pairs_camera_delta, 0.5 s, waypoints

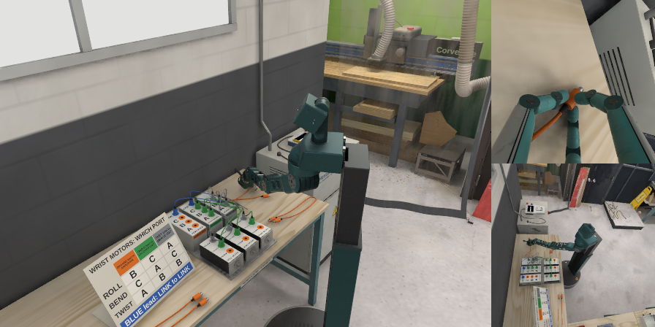R 40 130 2324, 30 25 92, 93 -28 -23, 15, tips 0 -17 152, 10 6 148, -16 9 152. Base. Camera 1252, -2 -88 -48

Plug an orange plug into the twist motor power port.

position x=+0 y=-8 z=-7 rotation rx=-0.2 ry=+0.0 rz=+0.1 grip=-14 thumb thumb_x=+0 thumb_y=+9 thumb_z=-5 index index_x=-3 index_y=-1 index_z=-1 middle middle_x=+13 middle_y=-9 middle_z=-7 | base forward=+0 left=+0 turn_left=+0.0
